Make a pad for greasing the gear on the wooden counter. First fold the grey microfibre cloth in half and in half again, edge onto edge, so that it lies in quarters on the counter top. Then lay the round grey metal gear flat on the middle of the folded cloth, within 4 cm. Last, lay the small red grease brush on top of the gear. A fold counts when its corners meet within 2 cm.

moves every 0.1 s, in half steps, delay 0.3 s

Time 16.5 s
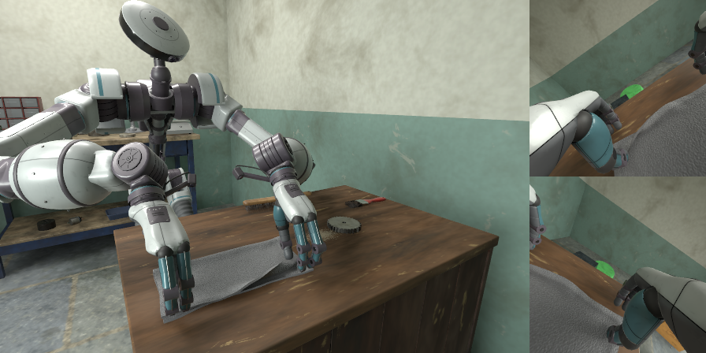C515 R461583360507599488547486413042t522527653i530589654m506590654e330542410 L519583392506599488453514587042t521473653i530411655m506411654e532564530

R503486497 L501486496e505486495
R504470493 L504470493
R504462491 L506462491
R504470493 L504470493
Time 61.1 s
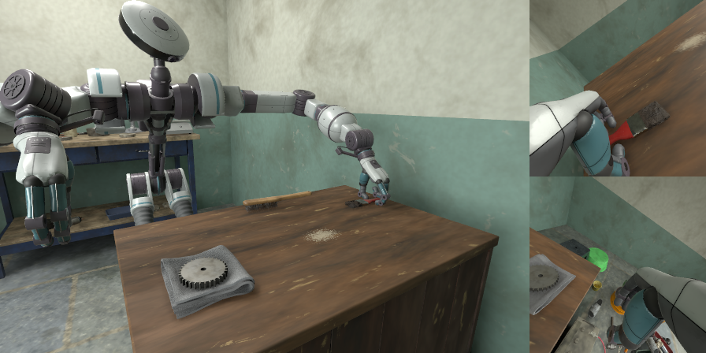C515 R410554366500600500543500410042t522527653i530589654m506590654e288521420 L602593505500600499456501590020t524470633i525414634m508446593e547503629

Li500504501
Lt500498500i500504501
Lt500498500
Lt500497500i500504501
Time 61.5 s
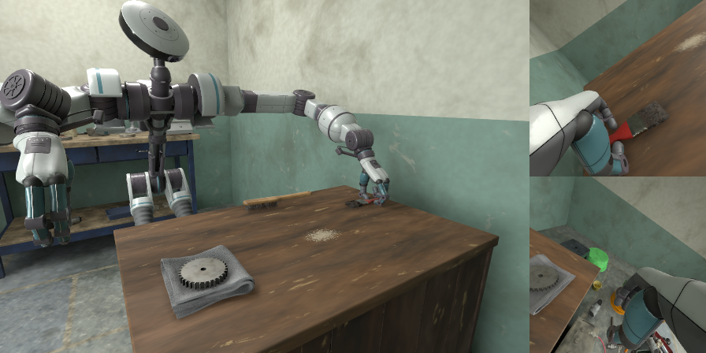C515 R410554366500600500543500410042t522527653i530589654m506590654e288521420 L602593505500600499456501590014t524466633i526418634m508446593e547503629

Lt500497500i500504501
Lt500497500
Lt500497500i500504501
Lt500497500i500504501
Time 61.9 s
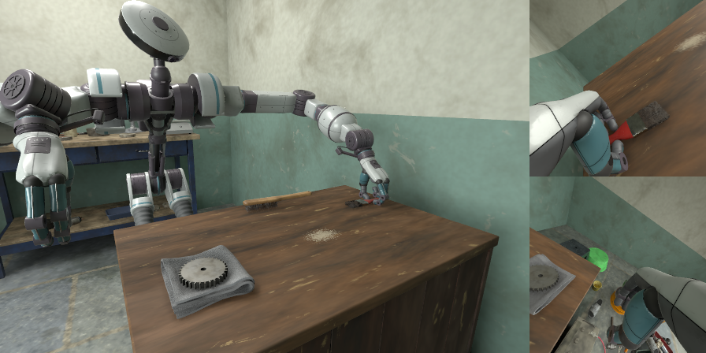C515 R410554366500600500543500410042t522527653i530589654m506590654e288521420 L602593505500600499456501590010t524464633i526422634m508446593e547503629

Lt500499499i500501500m500500499
Lt501492496i501507497m500500497
Lt502485493i503513493m500501496
Lt502484493i503515493m500500496
Lt502483493i503515493m500500496
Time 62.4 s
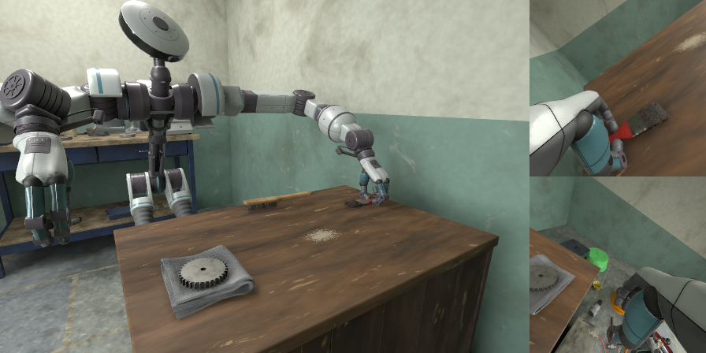C515 R410554366500600500543500410042t522527653i530589654m506590654e288521420 L602593505500600499456501590006t524462633i527425634m508446593e547503629

Li502515493m500500496
Li502515493m500500496
Lm500500496
L500506500m500500496
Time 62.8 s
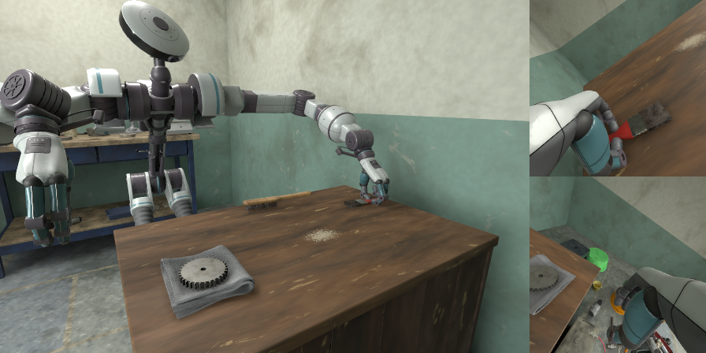C515 R410554366500600500543500410042t522527653i530589654m506590654e288521420 L602593505500600499456501590002t524459632i528427633m508446588e547503629

L500504500
L500494500m500500496
L500480498
L500460498t503485493i503514493m500499497
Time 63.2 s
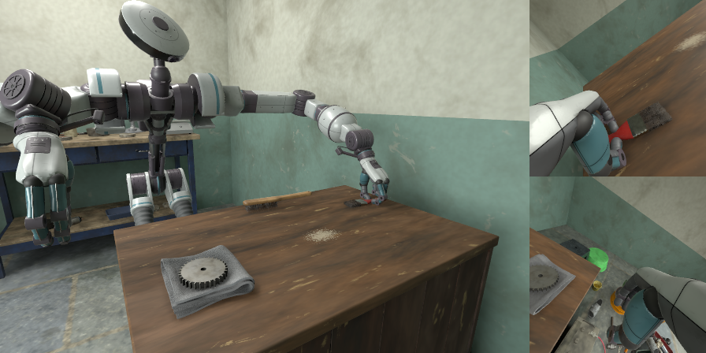C515 R410554366500600500543500410042t522527653i530589654m506590654e288521420 L602593505500600500456500590002t524459632i527427633m508446583e547503629

L499446498t502489495i502510495m500499498
L497434497t502493497i501506497m500499498
L490430489i500506498m500499499
L469442468t502493497
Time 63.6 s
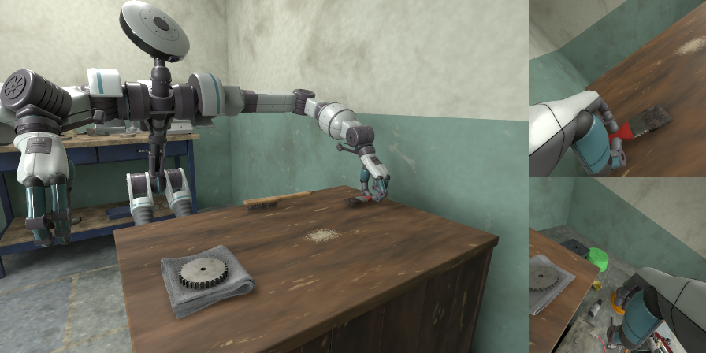C515 R410554366500600500543500410042t522527653i530589654m506590654e288521420 L602588505500600500456500590002t524459633i528428634m508445579e547502629

L444464445
L429484429t502491496i502509496m500500501
L424496423t501491497
L422500423t502490496i502510496e519552457
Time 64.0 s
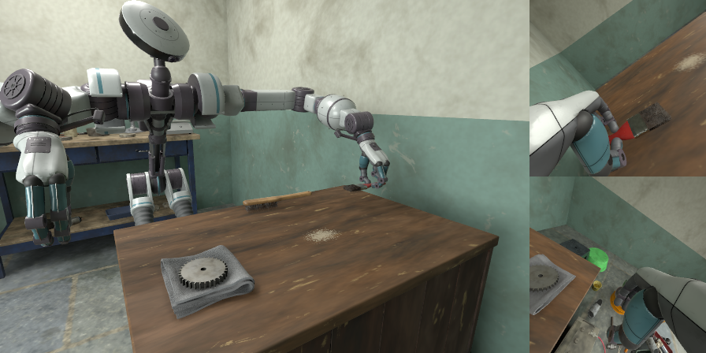C515 R410554366500600500543500410042t522527653i530589654m506590654e288521420 L597575501500600500456500590003t524459633i527427635m508444578e547499630

L420500422t502488495i502511495e518552451
L416496417t502486494i502512494e519558441
L414498417t502487495i502511495
L422502425t502486494i502512494
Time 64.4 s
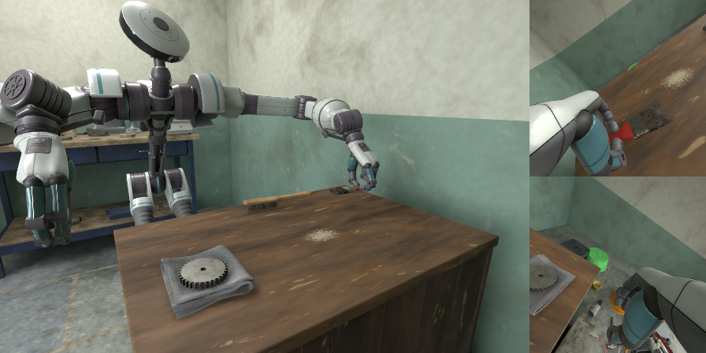C515 R410554366500600500543500410042t522527653i530589654m506590654e288521420 L583574487500600500456500590003t524459633i527428635m508444579e550509624

L422500423t503484492i502514492
L422498423t503483491i502516491
L422500423t503482490
L422500423t503481490i503517490
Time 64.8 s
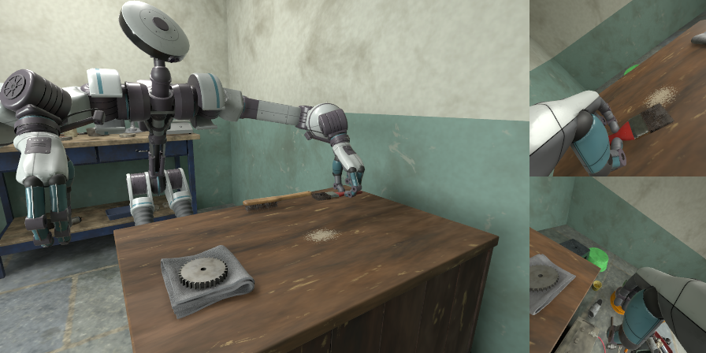C515 R410554366500600500543500410042t522527653i530589654m506590654e288521420 L565574470500600500456500590003t524459634i528428635m508444579e553521611

L420500422e500550407
L420498424500500498500t503484493i502514493m500500499e497544404
L422498425t504488495i496510495e494542402
L422500423t505491496i494507497e489542403
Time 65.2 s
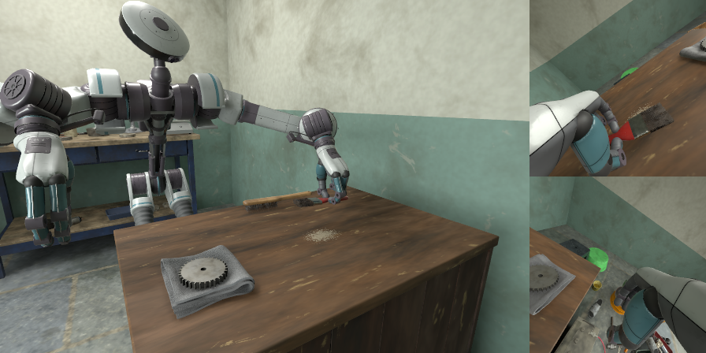C515 R410554366500600500543500410042t522527653i530589654m506590654e288521420 L549574454499600500456500590002t524459633i531428635m508444579e554534594

L422502423t505488494i497509496e484538399
L422498423t504489494i499508496e480534398
L420500422i501506497e478530400
L422500423m500500501
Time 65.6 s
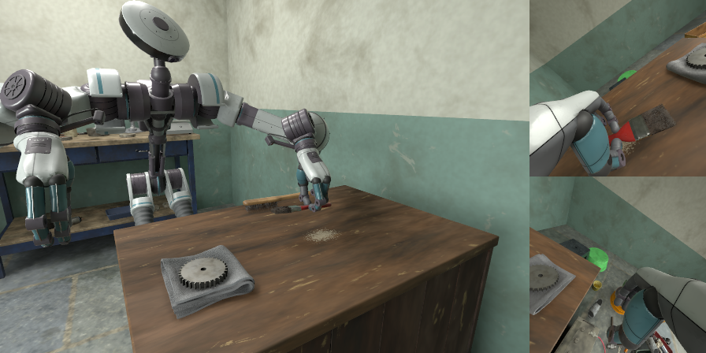C515 R410554366500600500543500410042t522527653i530589654m506590654e288521420 L533574439500600500456500590002t523459634i528429635m508444578e552543574

L422500423t503489495
L422500425i501507497
L420500424e463514402
L422498423498500500500e462508406
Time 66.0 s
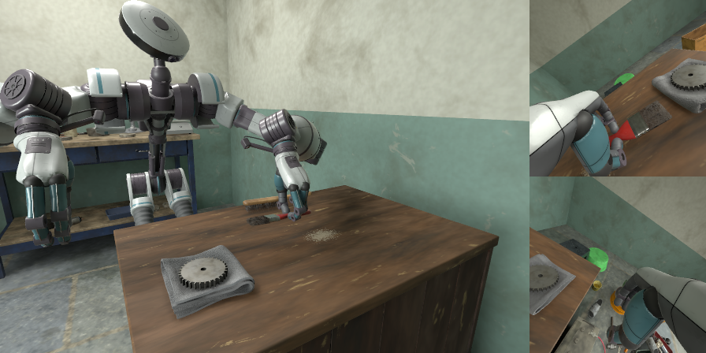C515 R410554366500600500543500410042t522527653i530589654m506590654e288521420 L516574423500600500456499590003t524459634i527429635m508444578e548549553

L422498423e457506407
L422498423t503488494i501509496e453506408
L420500422t503486493i502510495e448504411
L422500425t503484492i502512494e445502414
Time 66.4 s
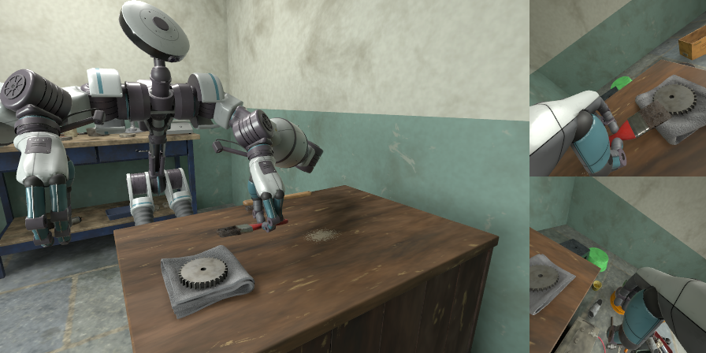C515 R410554366500600500543500410042t522527653i530589654m506590654e288521420 L500574407500600500455500590003t524459634i527429635m508444579e540553532

L425502428t504482491i503514493e445500422
L444518445t504481490i503515492e456506446
L464538464t504480489i503516492e468516471
L483546484i502516491e483522494
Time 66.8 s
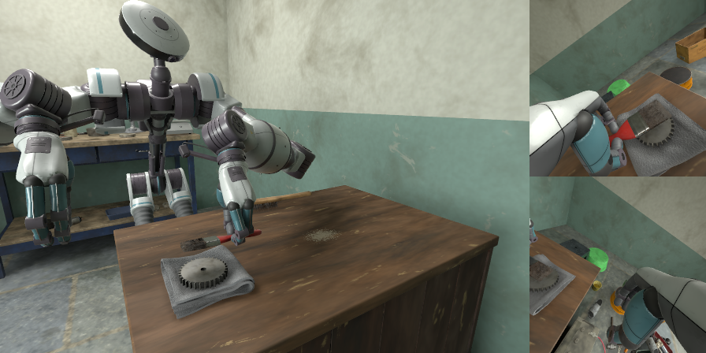C515 R410554366500600500543500410042t522527653i530589654m506590654e288521420 L484574392500600501456499590002t525459634i527429635m508444579e529553514

L495540495e492520506
L502532500t503482490i501515492e500514510
L500528502t503485492i495511494m500500499
Lt504490495i494507497
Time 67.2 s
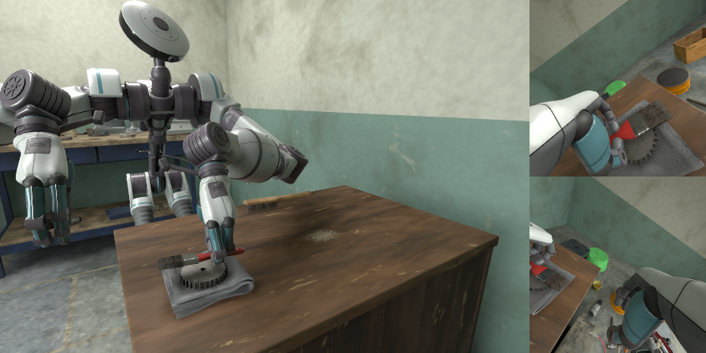C515 R410554366500600500543500410042t522527653i530589654m506590654e288521420 L477581385500600501456500590002t525459634i532429635m508444579e521556505

L500506500i500506497
L502504500t505488494i501508496
Lt505486493i502510495m500500501
Lt504489495i502508496
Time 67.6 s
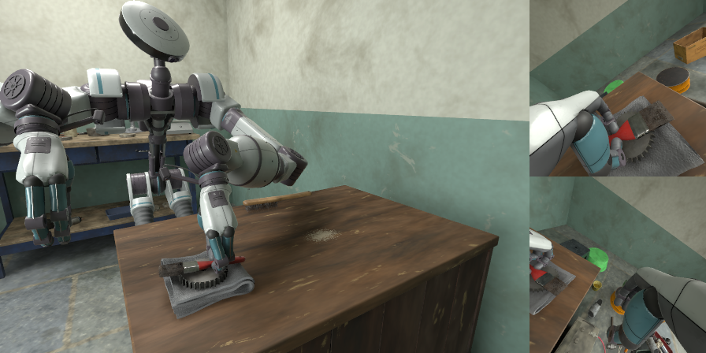C515 R410554366500600500543500410042t522527653i530589654m506590654e288521420 L477585385500600500456500590002t523459634i527429635m508444578e521558507

Lt501496499i500503499m501500500
Lt500501500i499500500m500500499
Li499499500
Lt500501500i500499500
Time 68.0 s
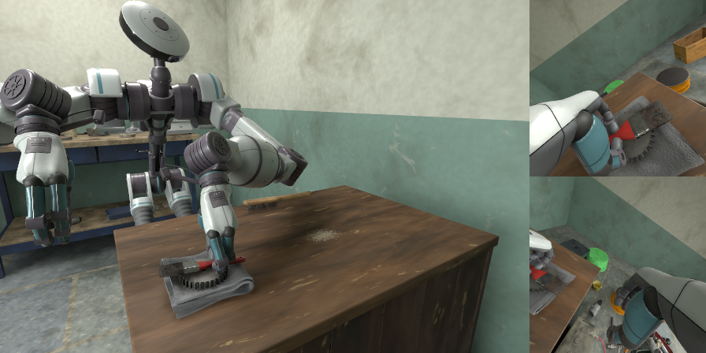C515 R410554366500600500543500410042t522527653i530589654m506590654e288521420 L477585385500600500456500590002t524458633i528429635m508444578e521558507

Lt500502500
Lt500504500i500497499
Lt500508500i499492499m500501505
Lt500511500i498487499m500501507
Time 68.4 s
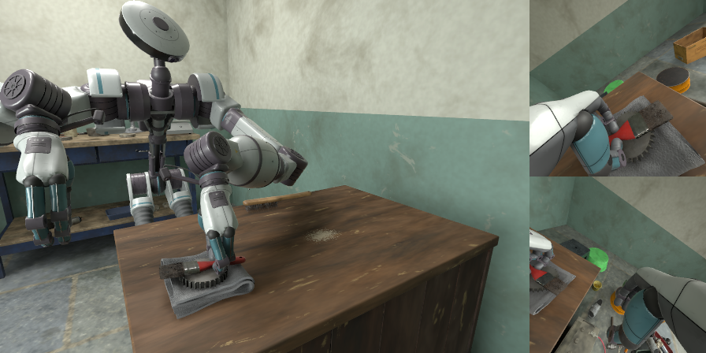C515 R410554366500600500543500410042t522527653i530589654m506590654e288521420 L477585385500600500456500590004t524460633i527427635m508444577e521558507

Lt501511500i498483500m500501507
Lt500506500i498484500m500500508
Li498488500m500500507
Lm500500507
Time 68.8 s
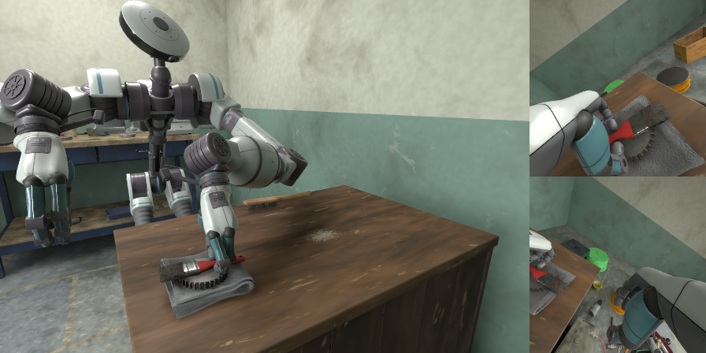C515 R410554366500600500543500410042t522527653i530589654m506590654e288521420 L477586385500600500456500590017t524469633i526417634m508445583e521558507

Li499498501
L500500500i500501501
Li500503501m500500501
L500500500i500504501
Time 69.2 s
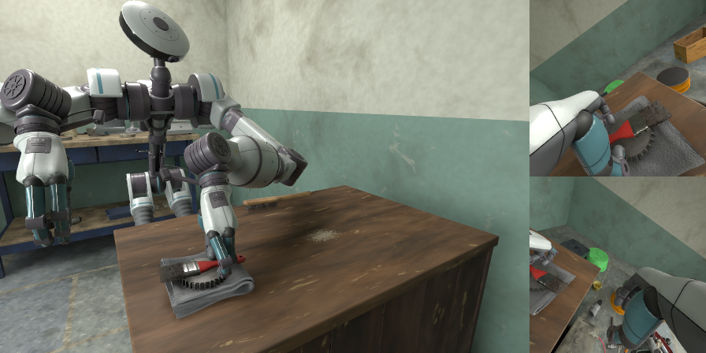C515 R410554366500600500543500410042t522527653i530589654m506590654e288521420 L477585385500600500456500590028t524473633i524404634m508446591e521558507

Li500505501
L500494500i500505500
L500472500i500505500
L500444500i500503500
L500426506i500501500
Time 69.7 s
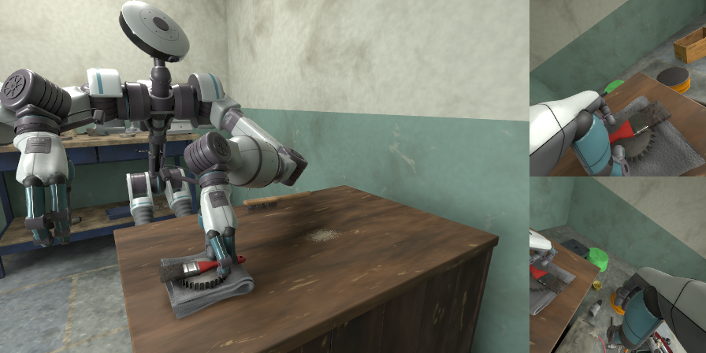C515 R410554366500600500543500410042t522527653i530589654m506590654e288521420 L477585385500600500456500590026t524473633i524407635m508446593e521558507

L504422517e516464494
L516430543e531470516
L526438568e542478539
L534450589e548488557
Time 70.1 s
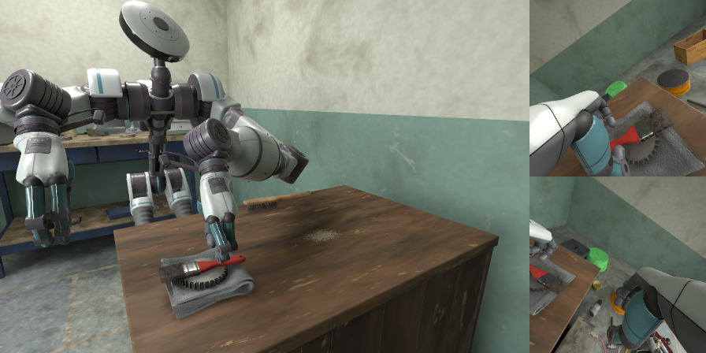C515 R410554366500600500543500410042t522527653i530589654m506590654e288521420 L477576386500600500456500590024t524473633i525412635m508446593e522555505

L536454596e550490566
L534464595e547492567
L531468584e539490559
L524474568e531490549
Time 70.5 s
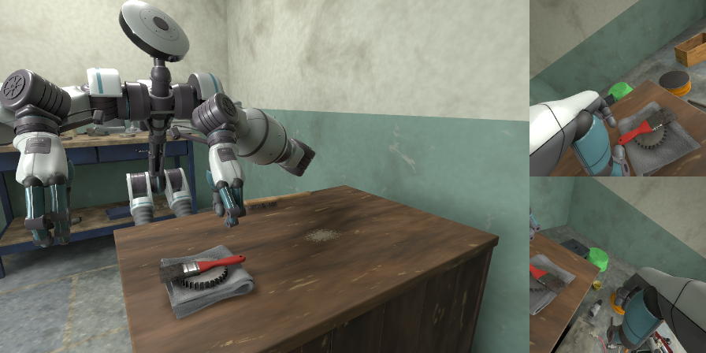C515 R410554366500600500543500410042t522527653i530589654m506590654e288521420 L481563398500600499456501590024t524473633i525411635m508446593e530550512

L518480550e522490534
L508490527
L504498509
hold
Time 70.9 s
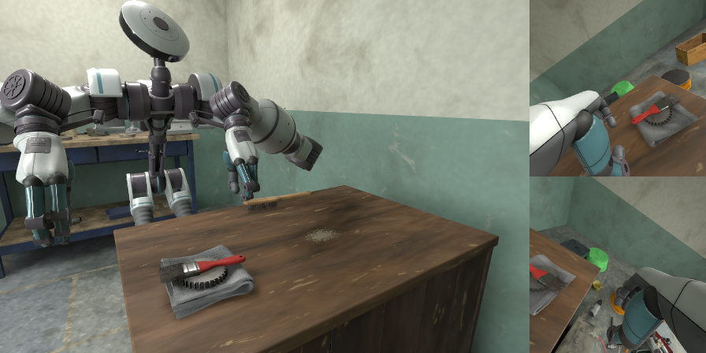C515 R410554366500600500543500410042t522527653i530589654m506590654e288521420 L488556415500600499456501590024t524473633i525411635m508446593e538548525

hold
hold
hold
hold
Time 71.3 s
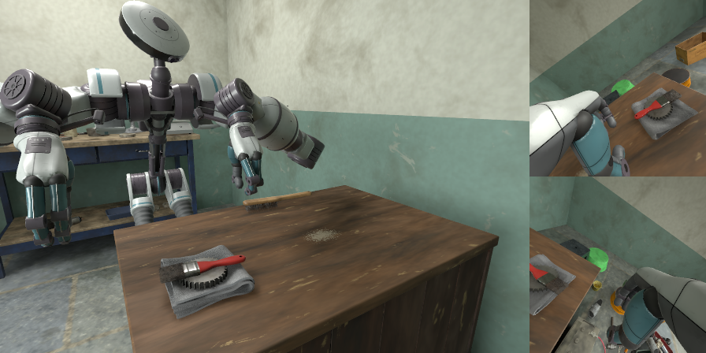C515 R410554366500600500543500410042t522527653i530589654m506590654e288521420 L489554418500600500456500590024t524473633i525411635m508446593e540548527

hold
hold
hold
hold
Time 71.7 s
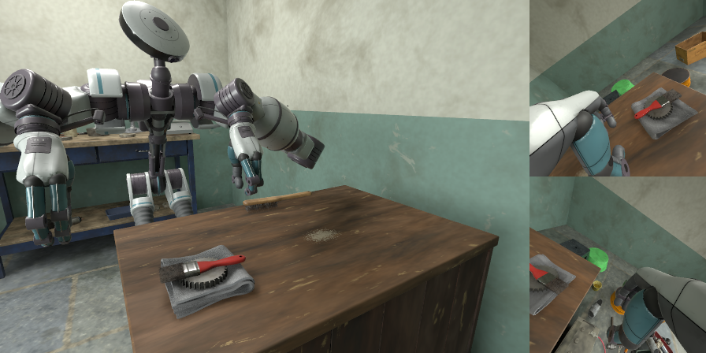C515 R410554366500600500543500410042t522527653i530589654m506590654e288521420 L489554418500600500456500590024t524473633i525411635m508446593e540548527

hold
hold
hold
hold
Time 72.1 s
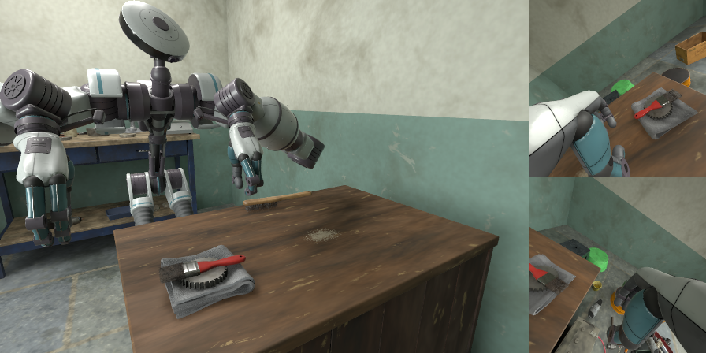C515 R410554366500600500543500410042t522527653i530589654m506590654e288521420 L489554418500600500456500590024t524473633i525411635m508446593e540548527

done
